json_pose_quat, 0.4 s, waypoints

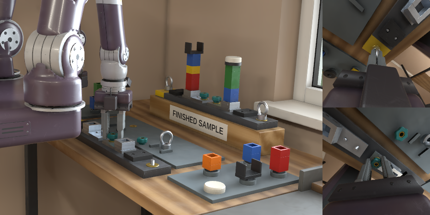R 304 -15 48, 1 0 -100, 74 -67 0, 31. L 308 251 58, 0 0 -100, -88 -47 0, 8. Base. Camera -398 -1258 448, 56 80 -22, 83 -56 4
{"right": {"position": [0.304, -0.015, 0.048], "rotation": [0.000, 0.915, 0.404, 0.003], "gripper": 0.031}, "left": {"position": [0.308, 0.251, 0.058], "rotation": [0.001, 0.857, -0.515, -0.001], "gripper": 0.008}, "base": [0.000, 0.000, 0.000]}

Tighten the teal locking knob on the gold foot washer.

{"right": {"position": [0.303, -0.016, 0.047], "rotation": [-0.002, 0.999, -0.048, 0.000], "gripper": 0.000}, "left": {"position": [0.308, 0.252, 0.059], "rotation": [0.001, 0.542, -0.840, 0.000], "gripper": 0.000}, "base": [0.000, 0.000, 0.001]}
